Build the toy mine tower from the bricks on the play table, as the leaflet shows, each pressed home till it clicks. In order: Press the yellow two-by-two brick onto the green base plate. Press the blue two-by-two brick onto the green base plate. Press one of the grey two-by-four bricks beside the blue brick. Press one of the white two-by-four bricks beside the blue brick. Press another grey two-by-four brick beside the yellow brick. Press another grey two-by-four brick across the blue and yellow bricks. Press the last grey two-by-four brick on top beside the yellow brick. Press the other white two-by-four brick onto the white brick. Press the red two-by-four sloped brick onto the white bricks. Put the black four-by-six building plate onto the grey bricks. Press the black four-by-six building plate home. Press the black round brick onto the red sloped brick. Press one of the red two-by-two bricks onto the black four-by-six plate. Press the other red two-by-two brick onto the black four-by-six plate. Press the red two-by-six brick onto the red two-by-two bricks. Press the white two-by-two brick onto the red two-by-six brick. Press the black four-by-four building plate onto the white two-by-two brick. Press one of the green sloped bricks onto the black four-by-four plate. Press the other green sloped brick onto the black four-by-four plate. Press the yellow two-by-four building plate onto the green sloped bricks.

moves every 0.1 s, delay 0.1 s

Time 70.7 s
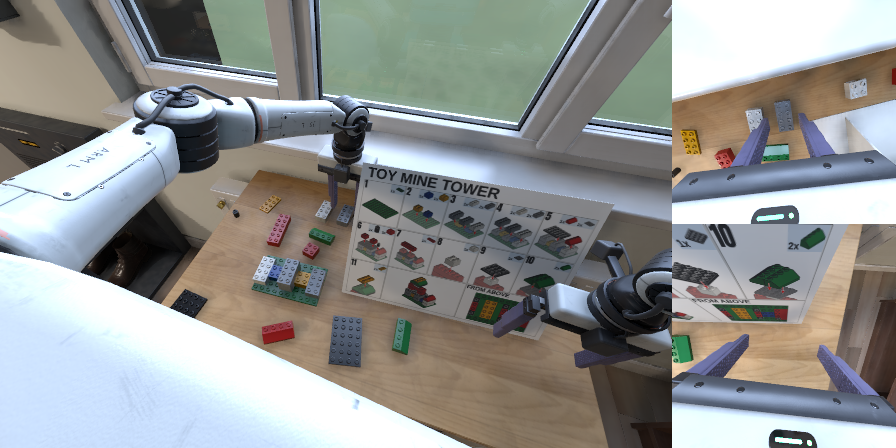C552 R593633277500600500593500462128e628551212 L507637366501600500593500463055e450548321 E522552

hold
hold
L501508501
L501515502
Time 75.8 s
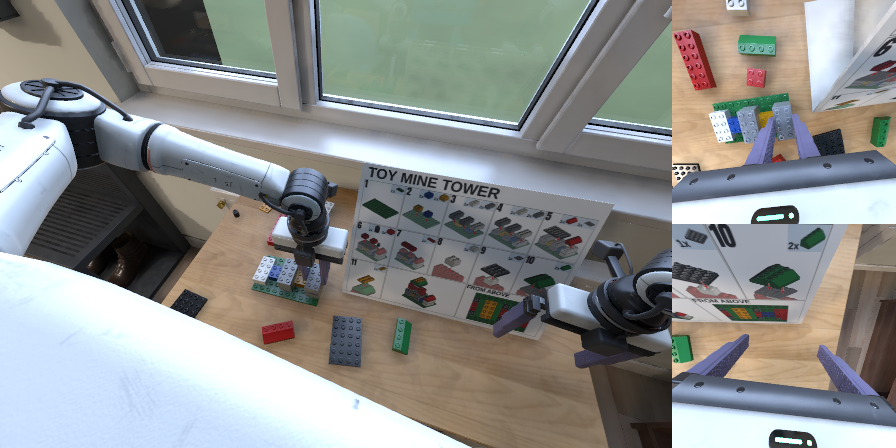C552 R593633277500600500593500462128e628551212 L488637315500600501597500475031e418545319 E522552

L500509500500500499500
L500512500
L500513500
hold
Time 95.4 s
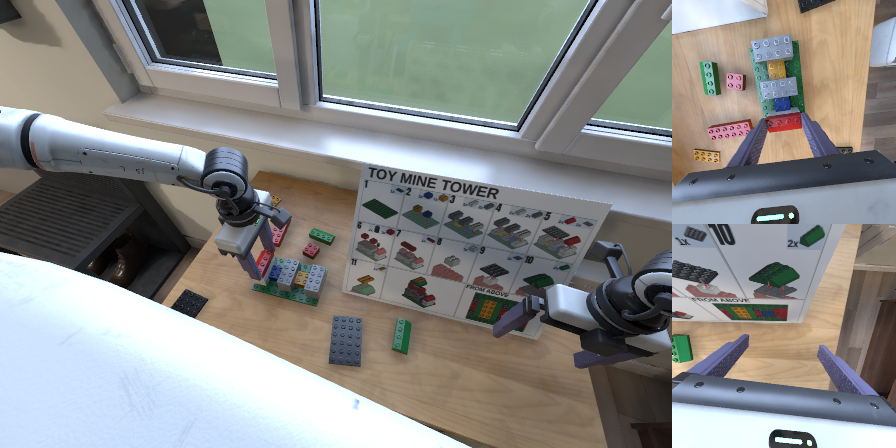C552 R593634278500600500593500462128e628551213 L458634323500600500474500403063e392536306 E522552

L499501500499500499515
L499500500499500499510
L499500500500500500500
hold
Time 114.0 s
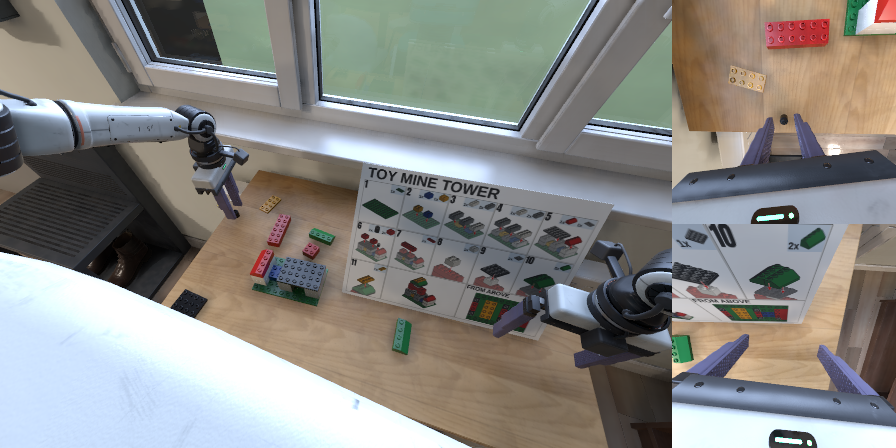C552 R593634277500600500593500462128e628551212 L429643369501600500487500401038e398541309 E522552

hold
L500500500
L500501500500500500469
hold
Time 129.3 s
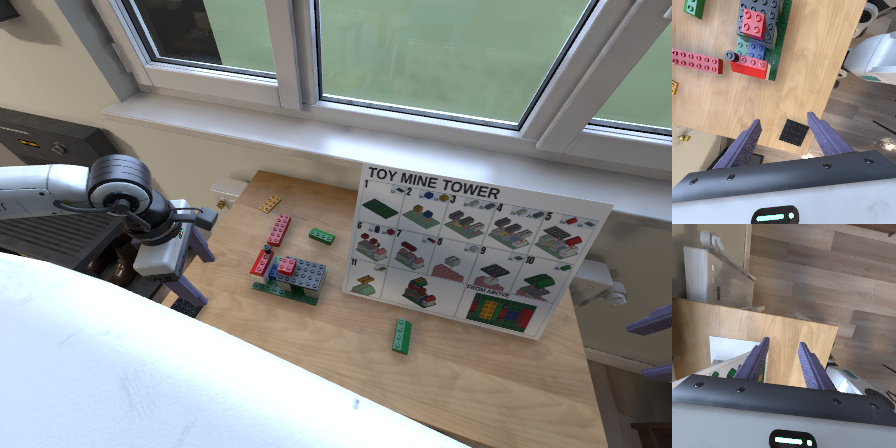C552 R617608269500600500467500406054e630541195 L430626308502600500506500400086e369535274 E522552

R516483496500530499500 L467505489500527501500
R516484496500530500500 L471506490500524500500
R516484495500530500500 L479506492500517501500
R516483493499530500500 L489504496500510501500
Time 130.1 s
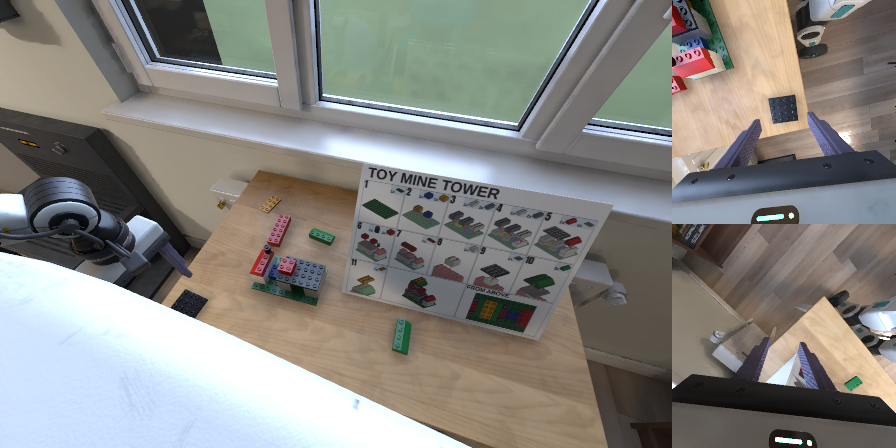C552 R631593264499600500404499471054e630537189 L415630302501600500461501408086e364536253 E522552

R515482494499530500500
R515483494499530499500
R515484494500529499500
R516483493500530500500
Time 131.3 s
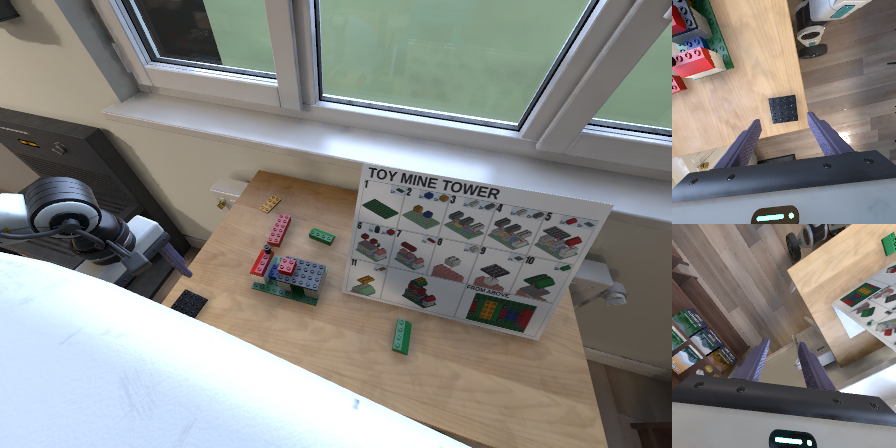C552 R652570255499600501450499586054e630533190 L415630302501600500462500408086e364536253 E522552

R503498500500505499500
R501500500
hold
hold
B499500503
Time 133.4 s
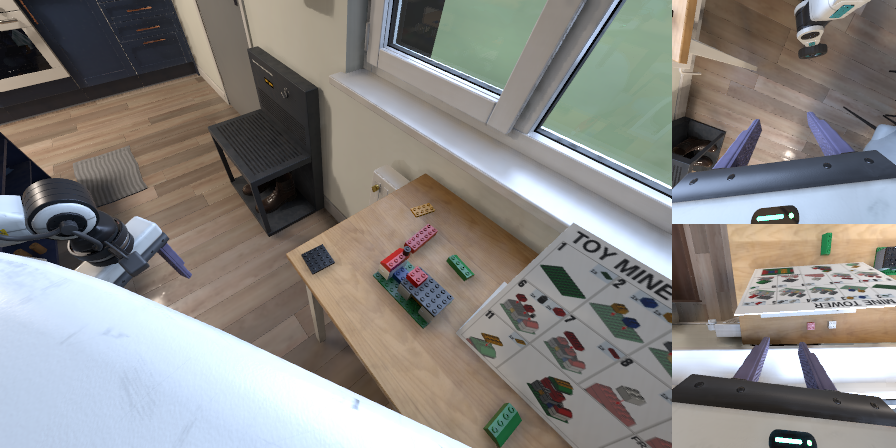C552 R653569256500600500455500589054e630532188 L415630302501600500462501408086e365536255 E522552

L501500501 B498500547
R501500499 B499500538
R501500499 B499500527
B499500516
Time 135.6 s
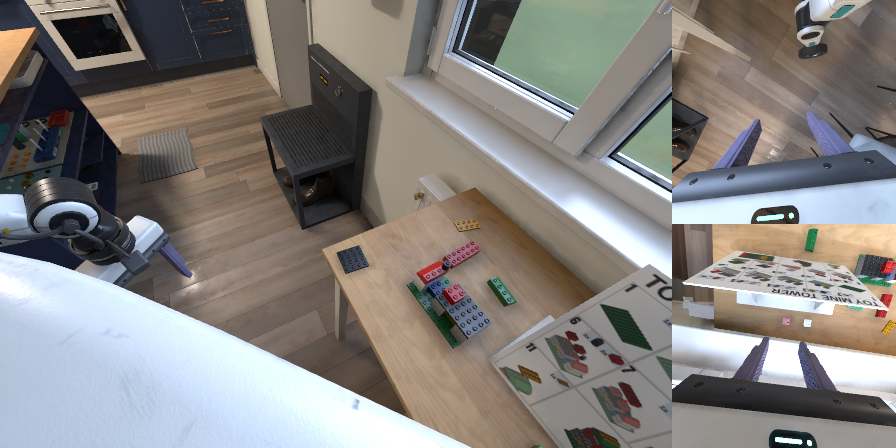C552 R653569255500600500455500589054e629524187 L415630302501600500462500408086e364536252 E522552

Re498490498
Re498489498 Le500497502
hold
Re499495499
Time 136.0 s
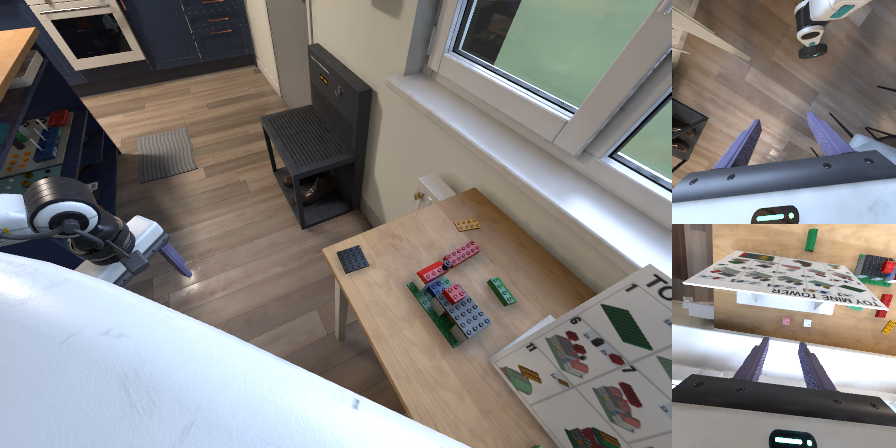C552 R653569255500600500455500589054e628521186 L415630302501600500462500408086e364536253 E522552

hold
hold
hold
R497523501
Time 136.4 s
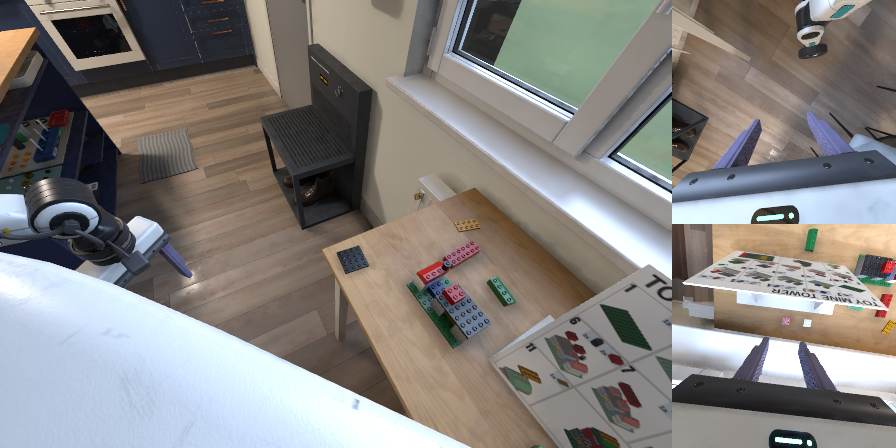C552 R653570255500600501455500589054e628519186 L415630302501600500462500408086e364536253 E522552

R493546502
R489552501
R484549501500499500500
R481549501e501517493
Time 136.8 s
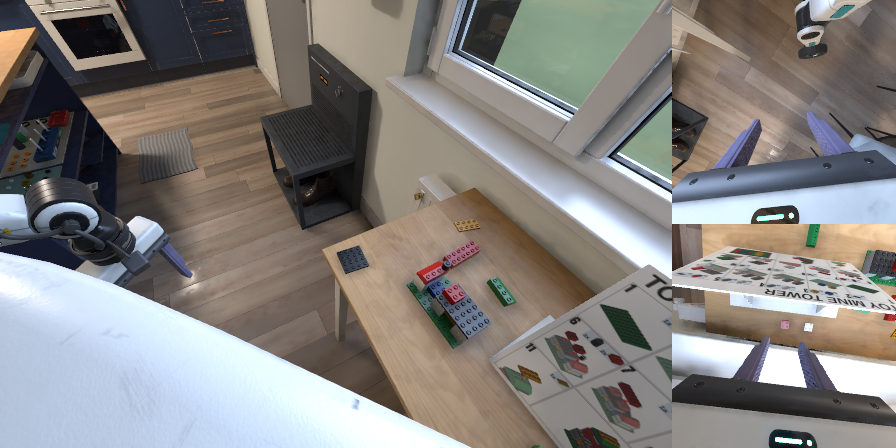C552 R650585256500600500455500589054e628525184 L415630302501600500462500408086e364536253 E522552

R484551501e501516497
R499551502
R513550505501499501500
R517551504
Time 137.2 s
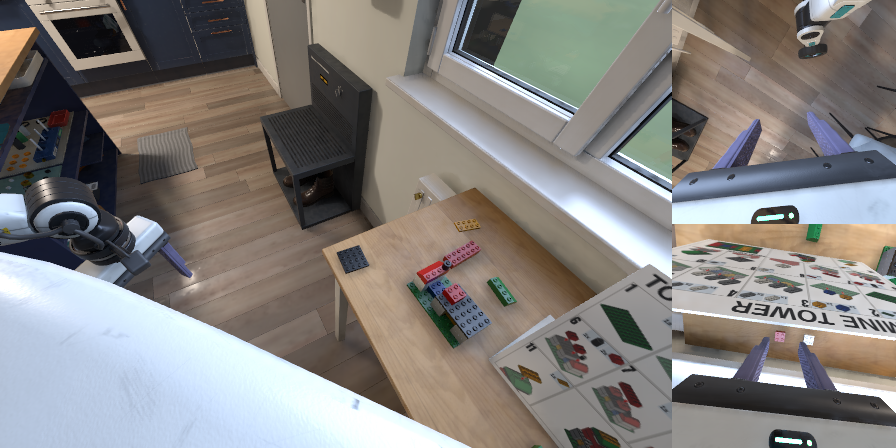C552 R645608256500600500454500589054e629530184 L415630302501600500462500408086e364536253 E522552

R516551502
R512551500
R508547500
R505528500e501512508 Le501500500
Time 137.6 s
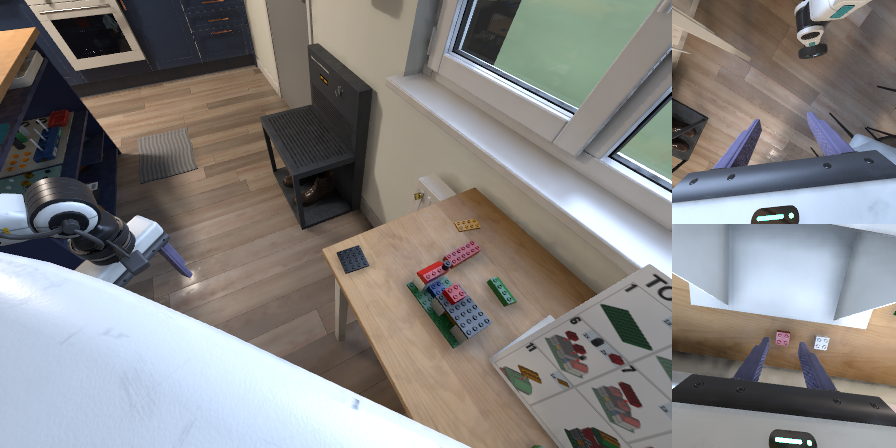C552 R651631257499600500454500589054e630532193 L415630302501600500462501408086e364536253 E522552

R502508500
hold
hold
hold
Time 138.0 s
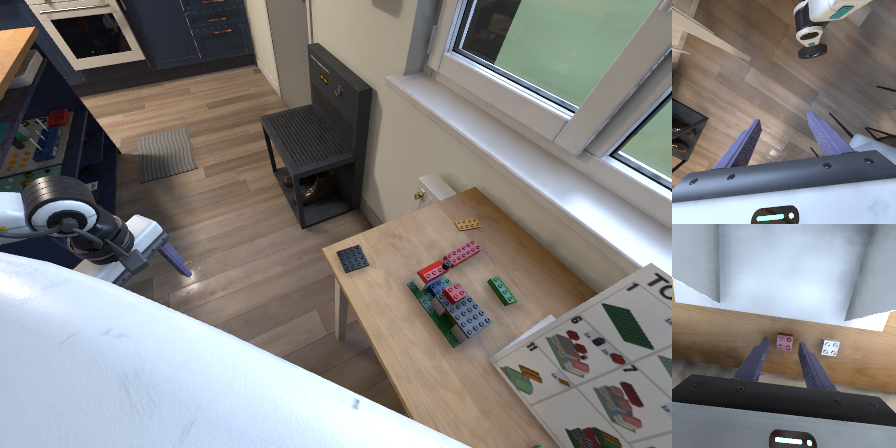C552 R652638257499600500454499589054e630535195 L415629302501600500462500408086e364535253 E522552

hold
R502508502500499500500
R503515504500498500500
R501517503
R500514501
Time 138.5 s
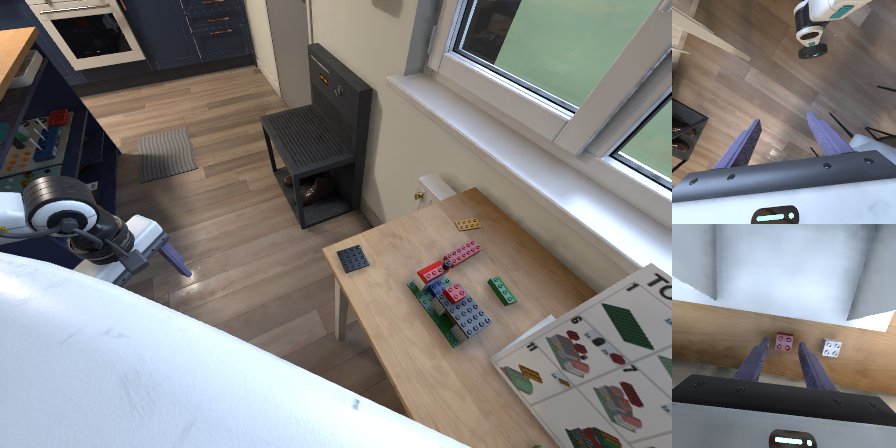C552 R653641258499600500452499588054e631536197 L415629302501600500462500408086e364535253 E522552

R500508500
hold
hold
R500499500500500499465
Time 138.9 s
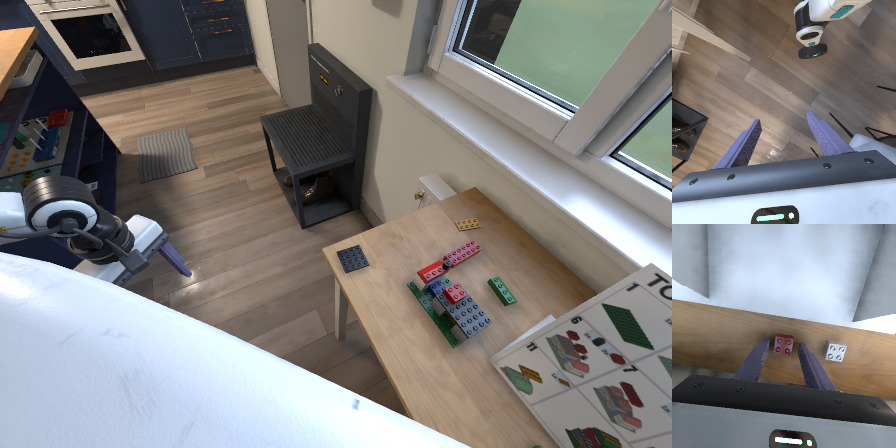C552 R653645258499600500452499588054e631537199 L415629302501600500462500408086e364535253 E522552

hold
R500500500500500500500
hold
hold
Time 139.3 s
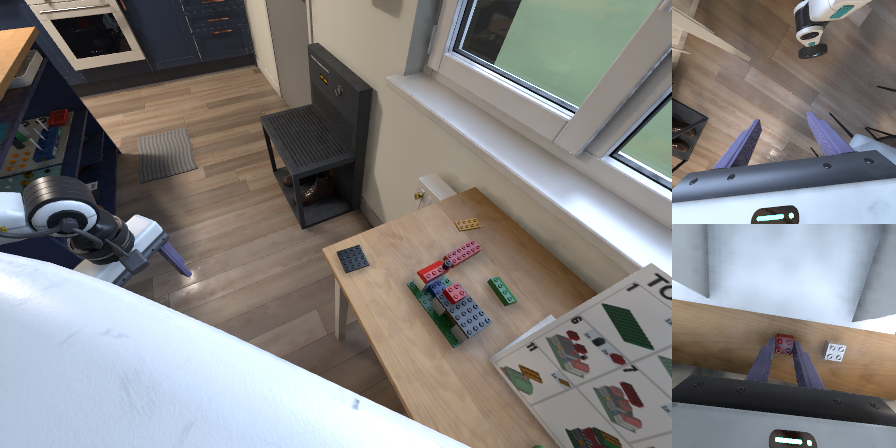C552 R653645258500600500452500588031e631537199 L415629302501600500462500408086e364535253 E522552

hold
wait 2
R499486502
R496471506
R491466515
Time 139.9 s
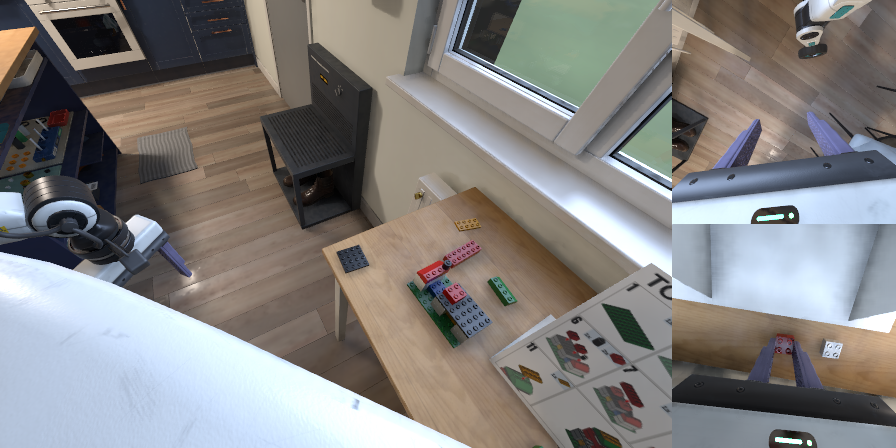C552 R652640259500600501452500588031e630536198 L415629302501600500462500408086e364535253 E522552

R485467524
R479467531
R475467533
R474468533
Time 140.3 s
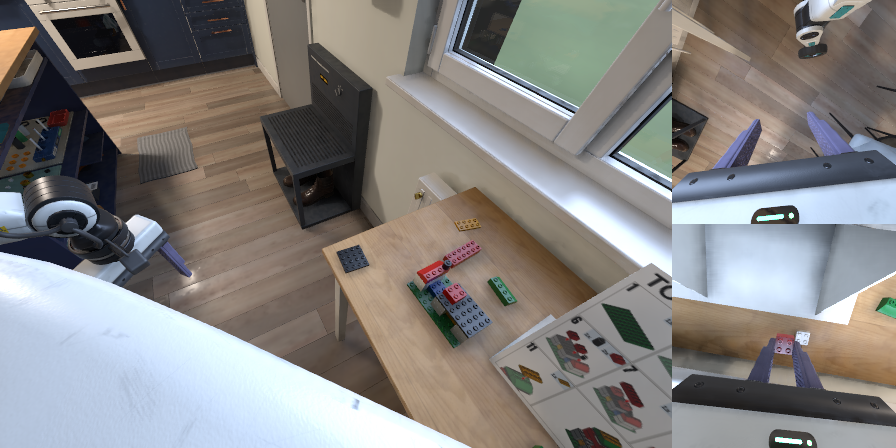C552 R645625270500600500452500588030e631532200 L415629302501600500462500408086e364535253 E522552

R473470534
R473473536
R472477537500501500500e494488533
R469483537e491488535 Le501500499
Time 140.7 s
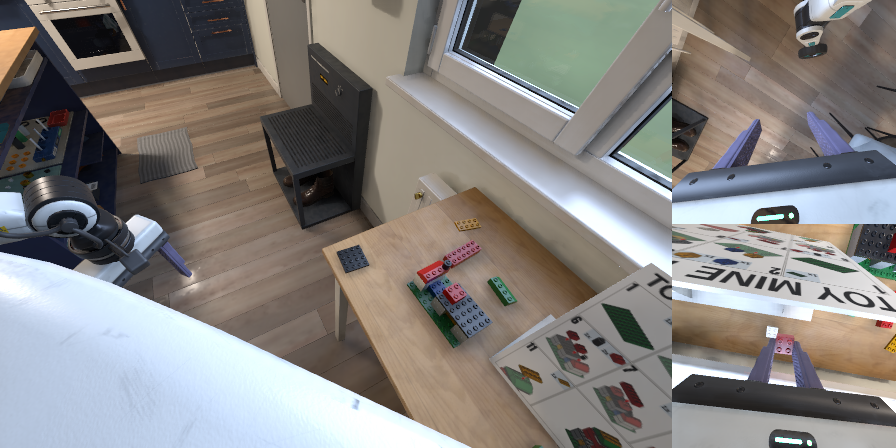C552 R633613286500600500452500588030e629528211 L415630302501600500462500408086e364535253 E522552

R466488537
R465490537
R464491538
R461495533
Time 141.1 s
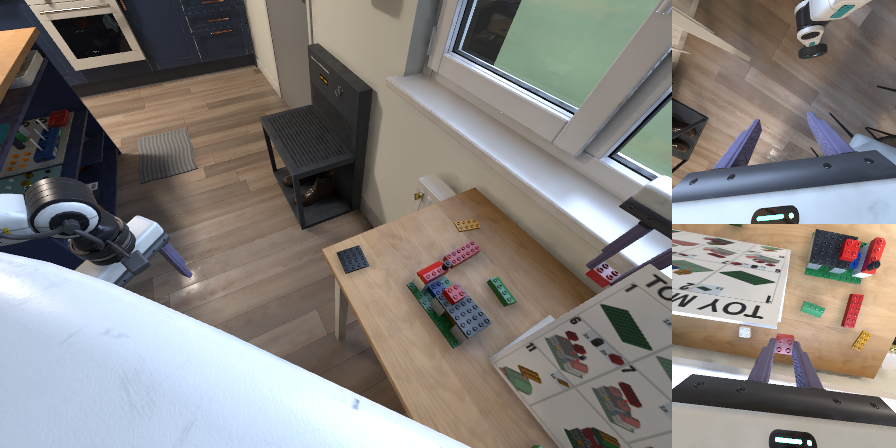C552 R618607303500600500453500588030e625525228 L415630302501600500462500408086e364536253 E522552

R458499527
R455506519
R454513512501501501500e486501522
R455518501
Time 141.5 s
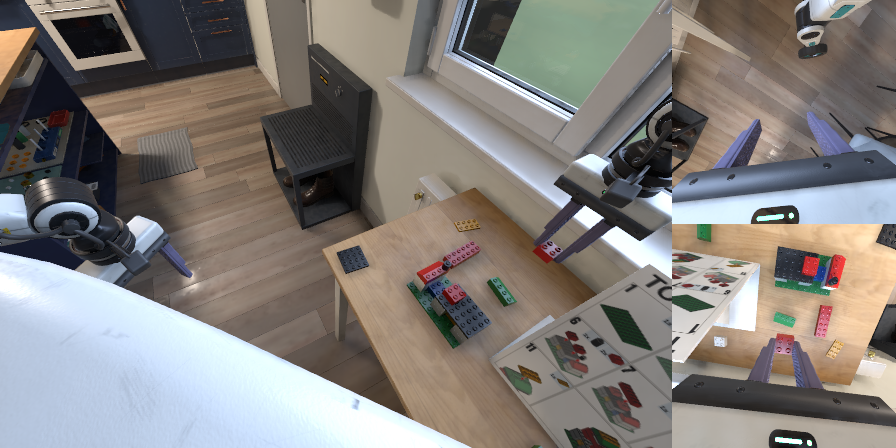C552 R599609314500600500453500588030e617524242 L415630302501600500462500408086e364536253 E522552

R456519489
R461518475
R467517466
R473517460
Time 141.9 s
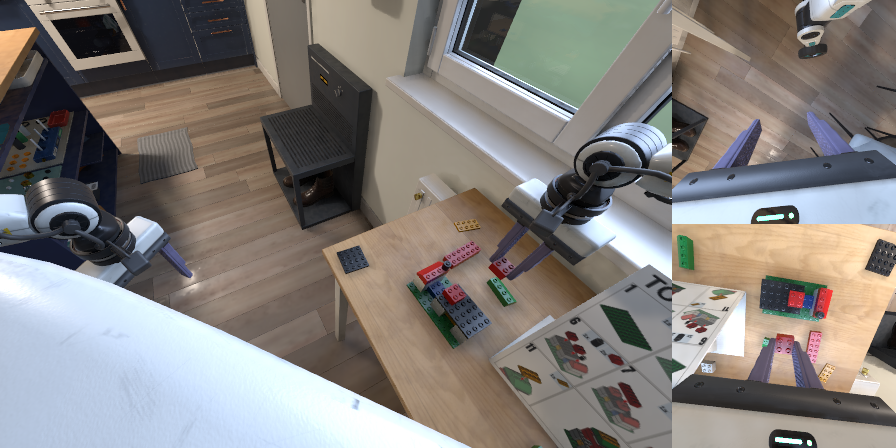C552 R580617307500600501454499589030e615525245 L415630302501600500462500408086e364536253 E522552

R478517459
R483517465
R488518473e503504496
R494518484
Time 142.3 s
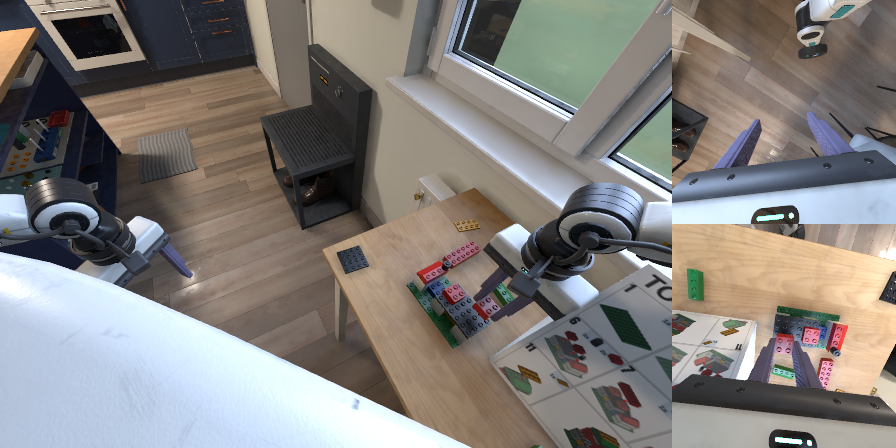C552 R571625290500600501454499589030e619528241 L415630302501600500462500408086e364536253 E522552

R499517493
R500510497
R500503499
hold
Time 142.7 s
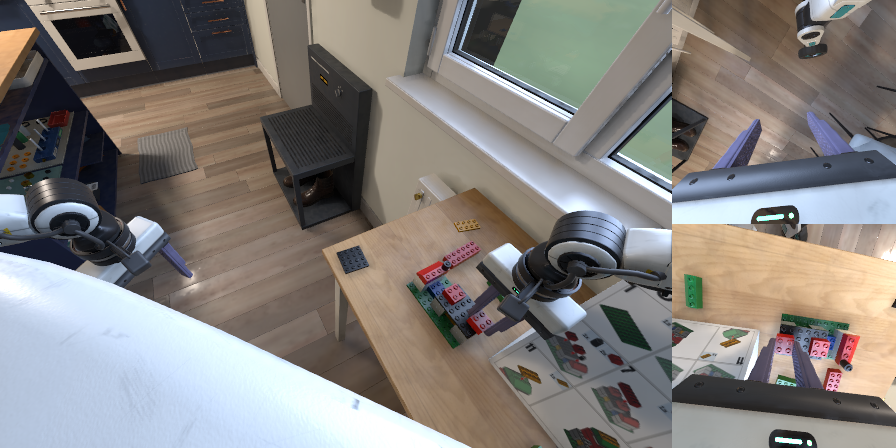C552 R570630287500600501454499589030e619530241 L415630302501600500462500408086e364536253 E522552

hold
R500502502500501500500
R499504503
hold
hold
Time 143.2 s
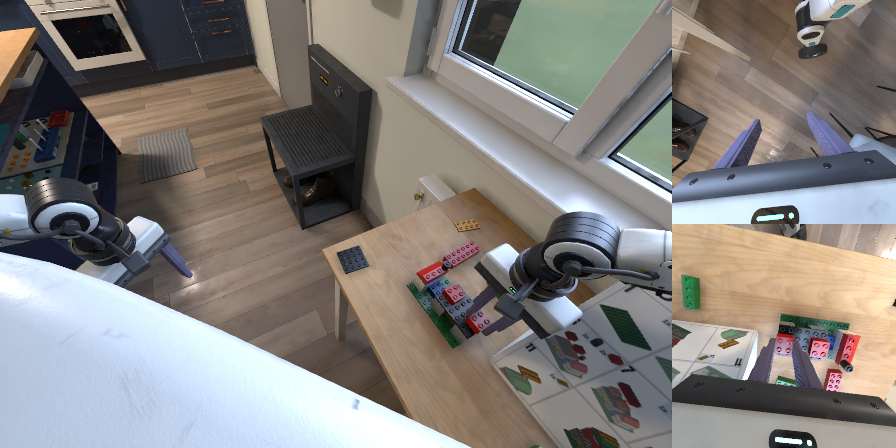C552 R570632288500600500455499589030e618531241 L415630302501600500462500408086e364536253 E522552

hold
R500500501
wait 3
R500501500
R499503500
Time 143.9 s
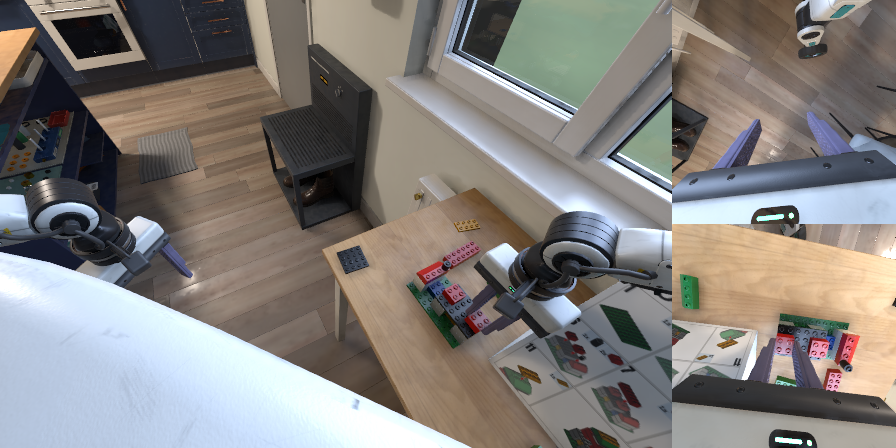C552 R570632288500600501455499589030e618531242 L415630302501600500462500408086e364536253 E522552

R499505499
R499506499
R499508499499500500500
R499509500
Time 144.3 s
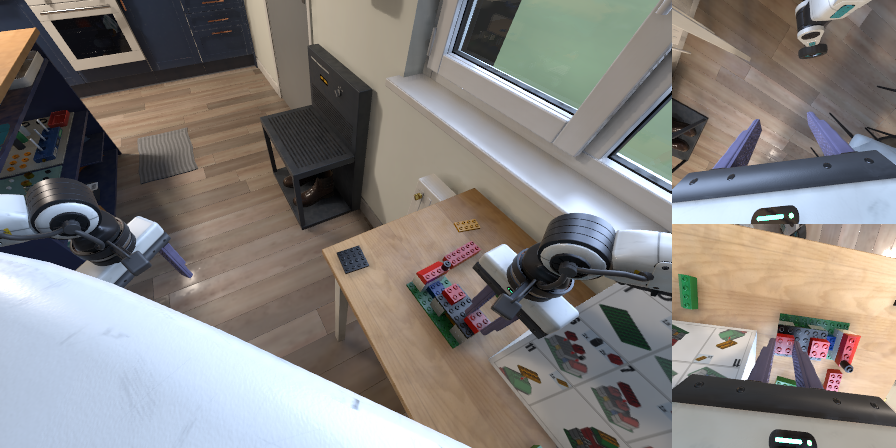C552 R570632288500600501455499589030e618531242 L415630302501600500462501408086e364536253 E522552

hold
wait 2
R499504500
R499501500500500500514
R499500500500500500510
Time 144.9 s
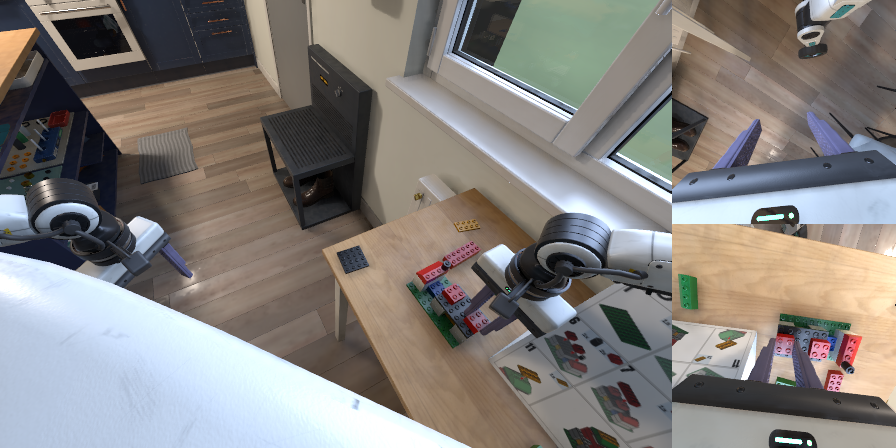C552 R570633288500600500455500589030e618532243 L415630302501600500462501408086e364536253 E522552

hold
hold
R500498500
R501488499
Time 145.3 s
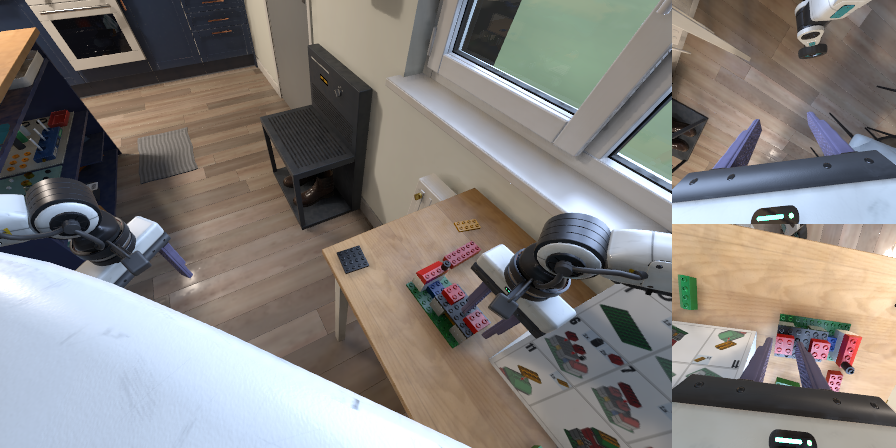C552 R569633288500600500455500589040e618532243 L415630302501600500462500408086e364536253 E522552

R502479500
R502481506
R503489515500500500513
R505495528500499500500e490497514
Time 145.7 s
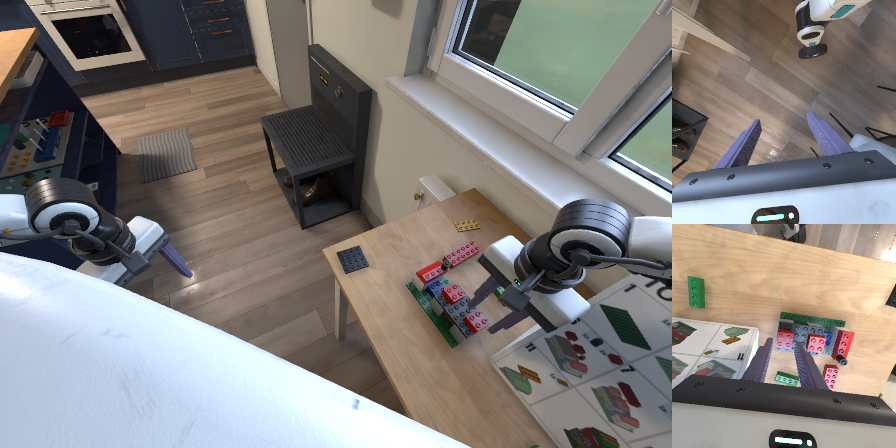C552 R570626289500600500455500589040e618528241 L415630302501600500462501408086e364536253 E522552

R507498539
R510505546500499500500
R511513548500499500500
R510517548500498500500
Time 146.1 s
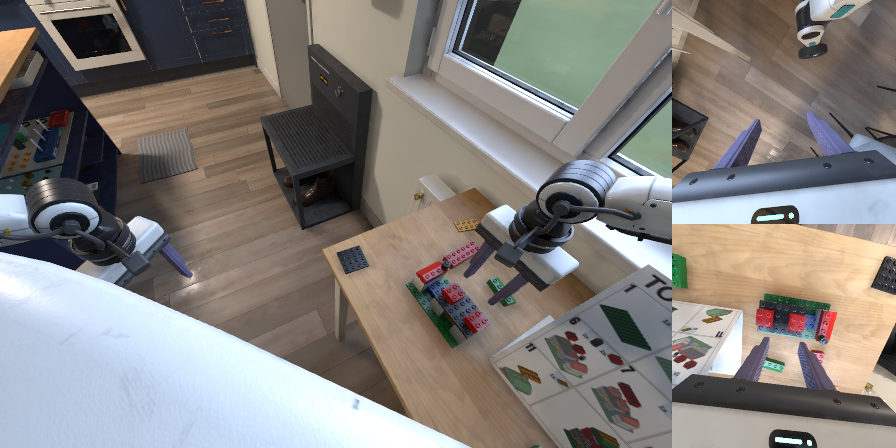C552 R573626305500600500454500589053e613529249 L415630302501600500462501408086e364536253 E522552

R509517547
R509517543501499500500
R509517539
R507517527
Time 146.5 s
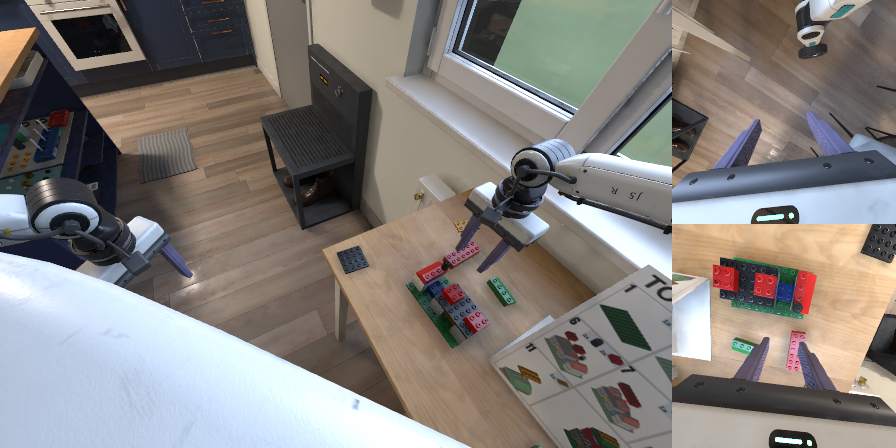C552 R577633325499600499452501588053e601539261 L415630302501600500462500408086e364536253 E522552

R504516515502499499500
R502510507
hold
hold
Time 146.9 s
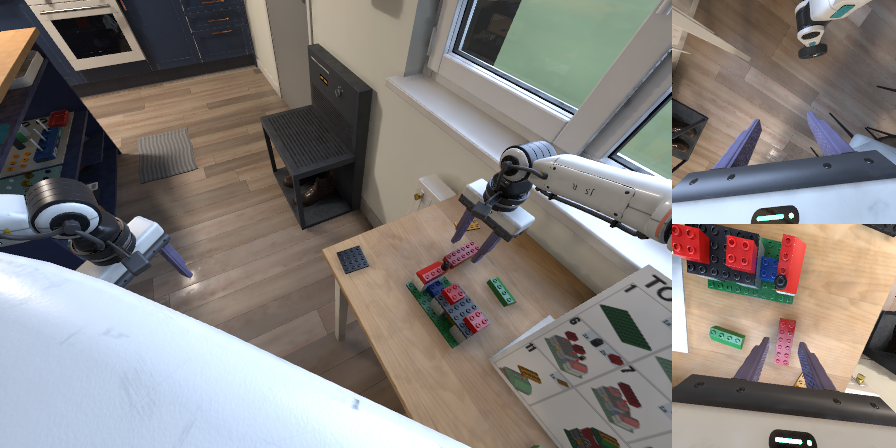C552 R580639333500600500451500587053e593545265 L415630302501600500462500408086e364536253 E522552

hold
R502507501
R503514502
R501515501
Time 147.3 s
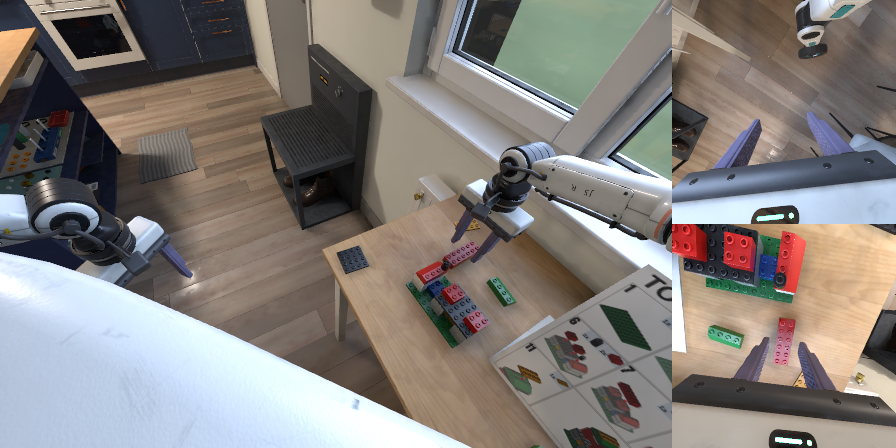C552 R580640334500600500451500587053e593546265 L415630302501600500462500408086e364536253 E522552

R500512500
R500507499500500500500
R500502500
hold
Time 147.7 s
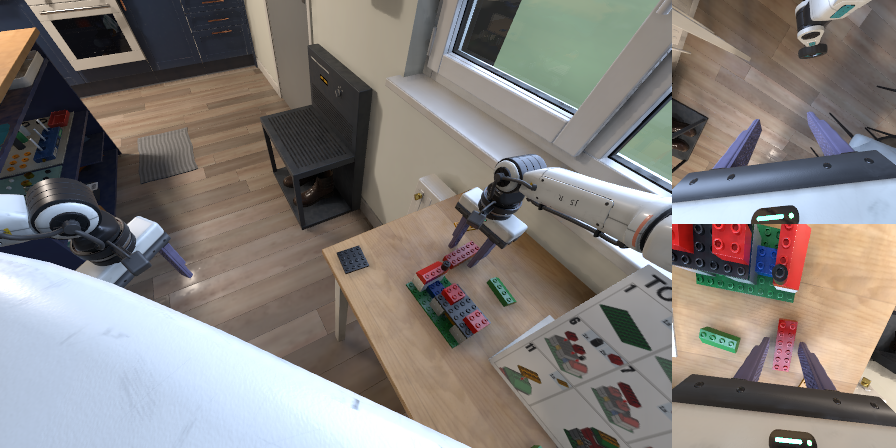C552 R580646334500600500451500587053e591549266 L415630302501600500462500408086e364536253 E522552

R500500500500500500465
hold
hold
hold
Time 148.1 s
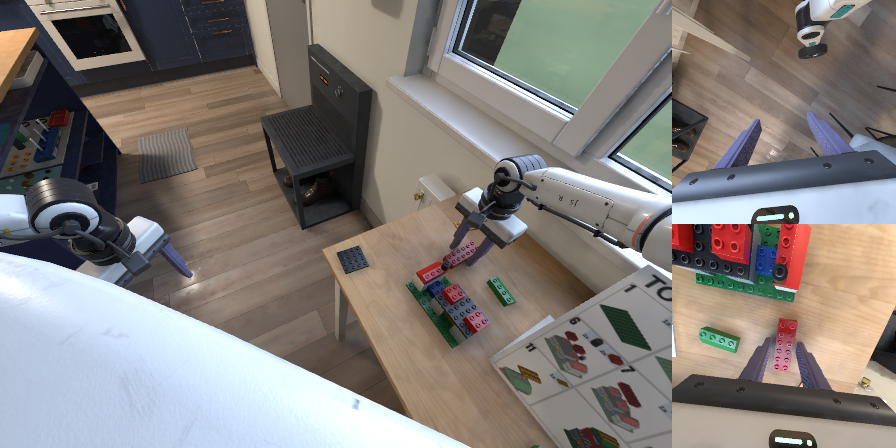C552 R580646334500600500451500587035e591549266 L415630302501600500462500408086e364536253 E522552

hold
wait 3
R500488499500499500500
R499477497500496500500
R496473490500489500500
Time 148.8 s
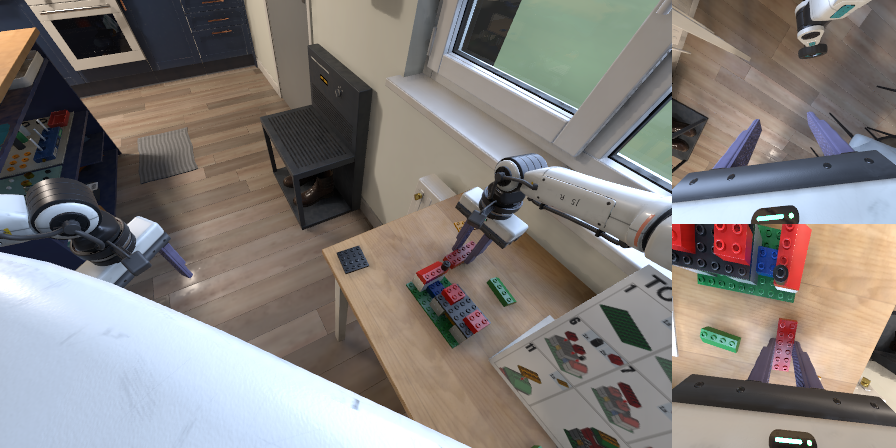C552 R580644334500600500450500587030e592548265 L415630302501600500462500408086e364536253 E522552

R493475482499481500500
R491475477499474500500
R489474474499470501500
R491473473499469501500e520477484 Le500500501
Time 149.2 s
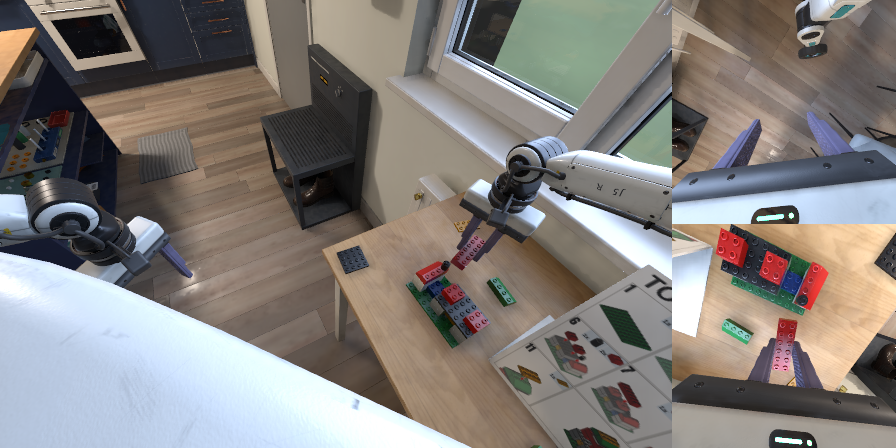C552 R577632327500600500429500570030e601539261 L415630302501600500462500408086e364536253 E522552

R492475473499469501500
R490482472499469500500
R489490471499470500500
R489494471499470500500
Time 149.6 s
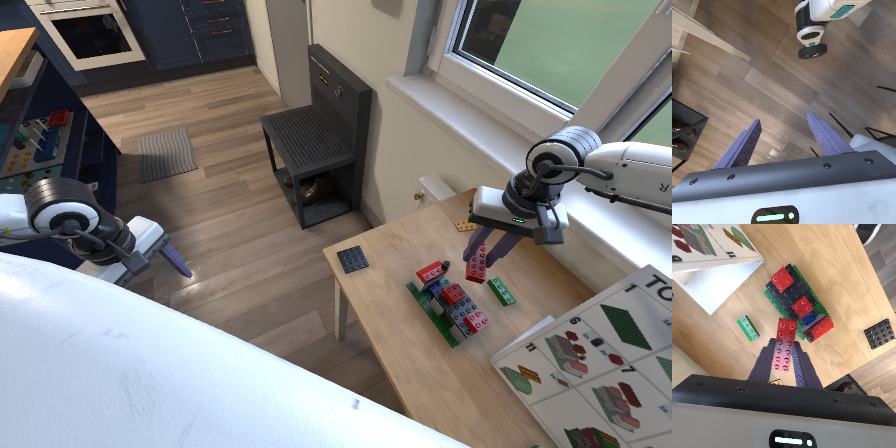C552 R573621315500600501404500529030e609530253 L415630302501600500462500408086e364536253 E522552

R491495472499469500500
R491501473499470500500
R491507474499472501500
R493510478499476501500
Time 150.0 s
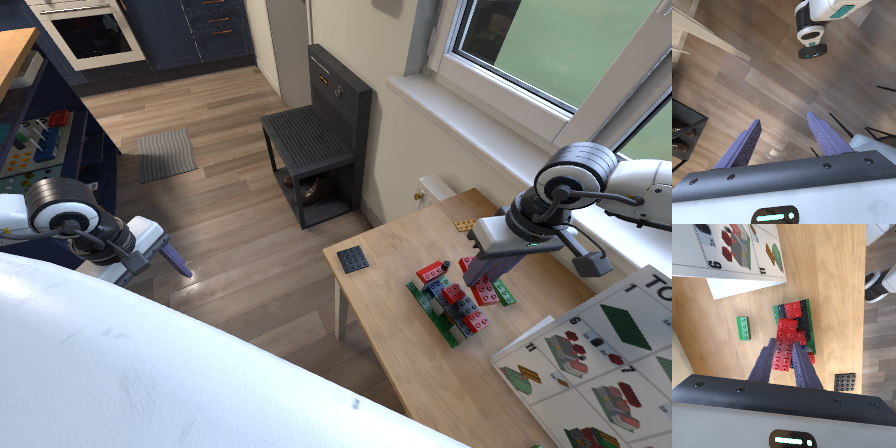C552 R569620303500600500402500482030e614528248 L415630302501600500462500408086e364536253 E522552

R495510485500482500500
R496511491500490500500
R498511496500496500500e499503501
R500507499e499500502 Le499501500
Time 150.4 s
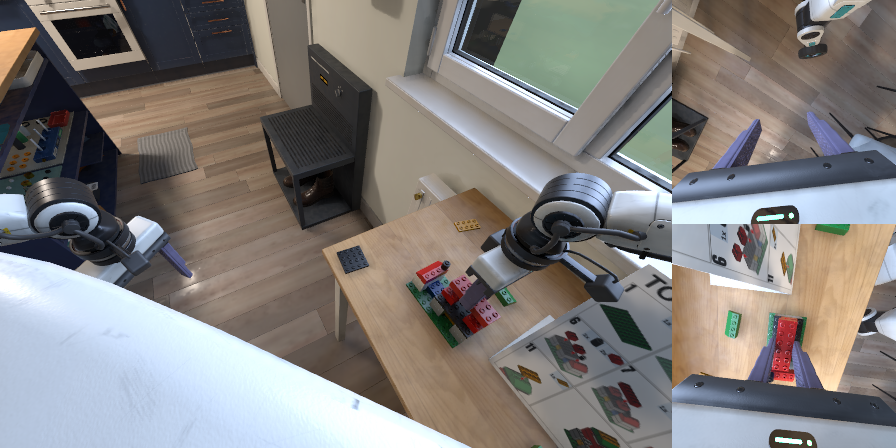C552 R566624296500600500411500455030e615530246 L415630302501600500462500408086e364536253 E522552

hold
R500499501500500500500
hold
hold
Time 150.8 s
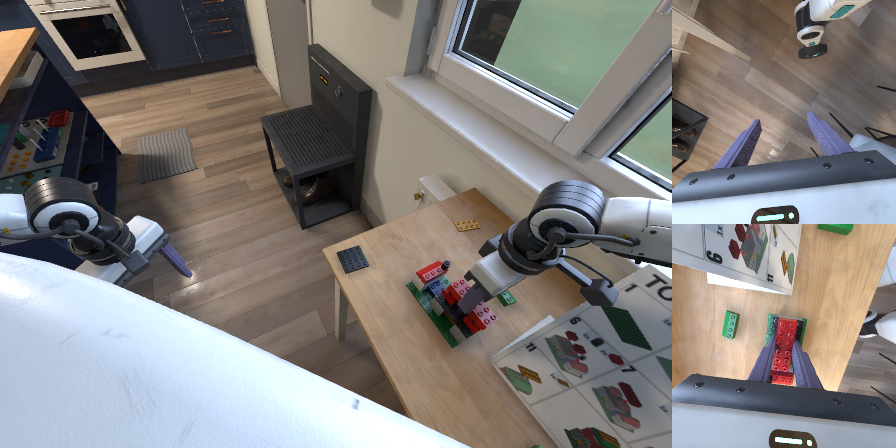C552 R566626295500600500411500454030e615530246 L415630302501600500462500408086e364536253 E522552

R500500500
hold
R498501500
R497502500
hold
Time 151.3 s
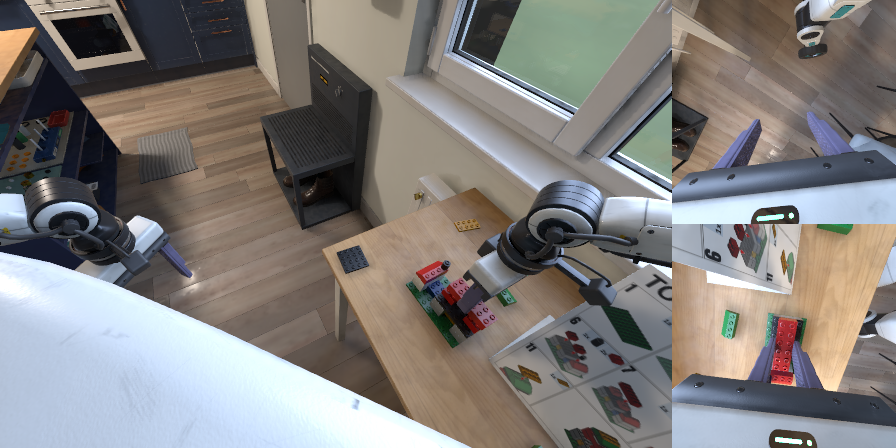C552 R565626295500600500411500454030e615530246 L415630302501600500462500408086e364536253 E522552

R499500500
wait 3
R500501500
R500503500
R500506501
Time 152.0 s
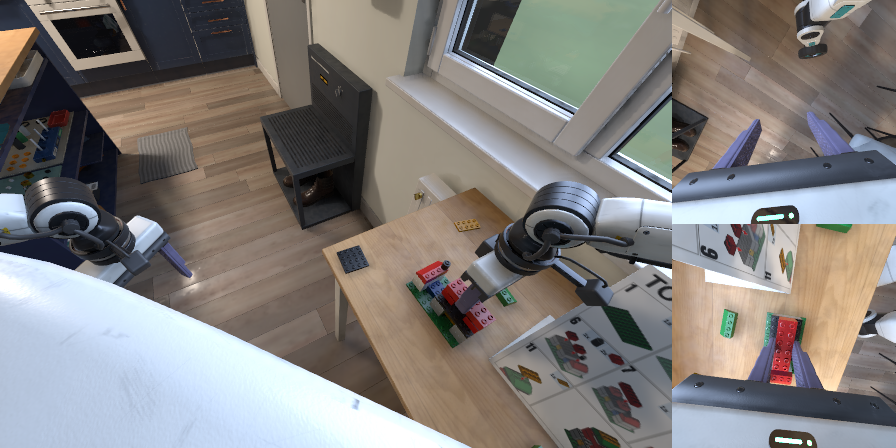C552 R565627295500600500411500454030e614530247 L415630302501600500462500408086e364536253 E522552

R501508500
R501510500
R501512499
R501513499
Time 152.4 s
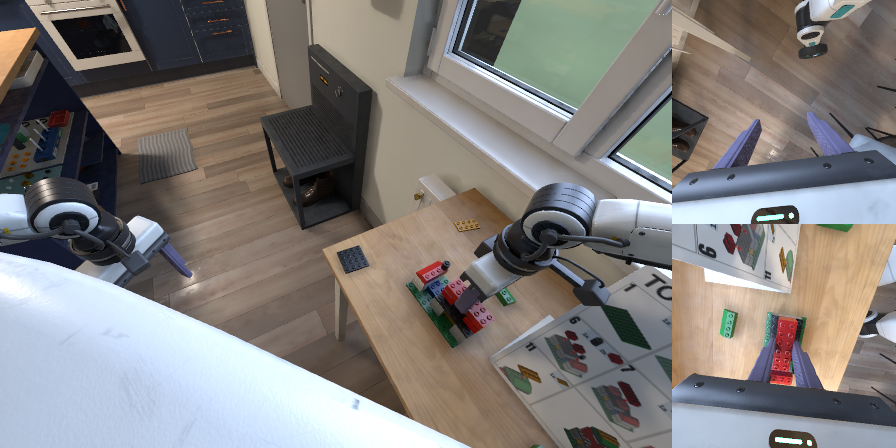C552 R565627296500600500411500454030e615531247 L415630303501600500462501408086e364536253 E522552

hold
hold
R501506499
R500502500499500501515
R500501500499500501510
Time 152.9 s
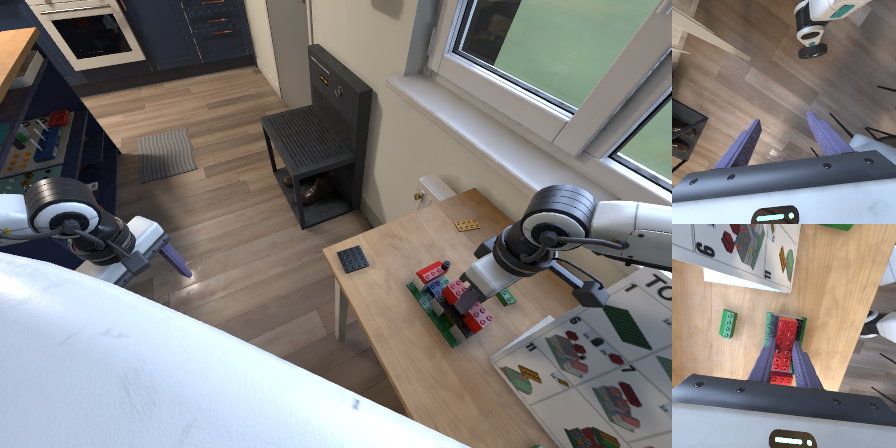C552 R565628296500600500411500454030e614531247 L415630302501600500462500408086e364536253 E522552

R500501500500500500500
hold
hold
hold
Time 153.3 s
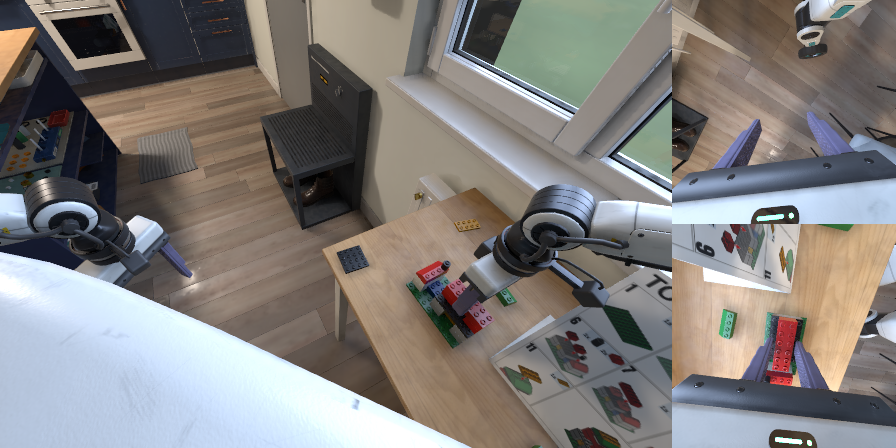C552 R565628296500600500411500454040e614531247 L415630302501600500462500408086e364536253 E522552

R500498500
R501488500
R502479501500501500500
R506479504500504500500
